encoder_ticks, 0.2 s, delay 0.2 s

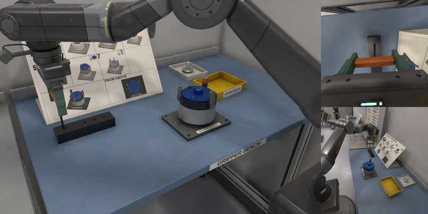R joints -46 64 29 0 87 -43, 608 476 113, 0 0 -100, 100 -1 0, 79. Torso joints 438. Base. Camera -38 579 459, 72 -48 -51, -55 -84 1
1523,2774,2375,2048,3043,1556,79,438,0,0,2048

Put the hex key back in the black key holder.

1522,2782,2388,2047,3022,1557,70,438,0,0,2048
